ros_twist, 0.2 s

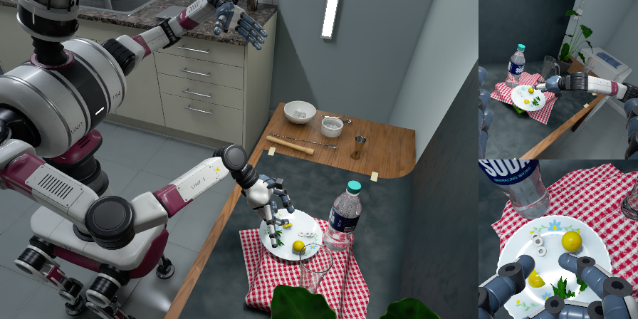R 756 2 147, 71 0 -71, -8 -99 -9, 22, tips 0 -32 145, 23 104 128, 0 8 147, -23 -22 97. L 483 358 484, 60 -78 -19, -71 -63 31, 126, tips 0 76 145, 23 -74 147, 0 -74 147, -23 -74 147. Camera 842 -612 900, -26 70 -67, 94 35 1

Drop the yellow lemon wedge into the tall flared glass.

right_twist: {linear: {x: -0.002, y: 0.006, z: -0.010}, angular: {x: -0.03, y: 0.08, z: 0.30}}
right_gripper: {position: 0.022}
right_thumb: {thumb_x: 0.000, thumb_y: 0.000, thumb_z: 0.000}
right_index: {index_x: 0.000, index_y: 0.000, index_z: 0.000}
right_middle: {middle_x: 0.000, middle_y: 0.000, middle_z: 0.000}
right_ring: {ring_x: 0.000, ring_y: 0.000, ring_z: 0.000}
left_twist: {linear: {x: 0.000, y: 0.000, z: 0.000}, angular: {x: 0.00, y: 0.00, z: 0.00}}
left_gripper: {position: 0.126}
left_thumb: {thumb_x: 0.000, thumb_y: 0.000, thumb_z: 0.000}
left_index: {index_x: 0.000, index_y: 0.000, index_z: 0.000}
left_middle: {middle_x: 0.000, middle_y: 0.000, middle_z: 0.000}
left_ring: {ring_x: 0.000, ring_y: 0.000, ring_z: 0.000}
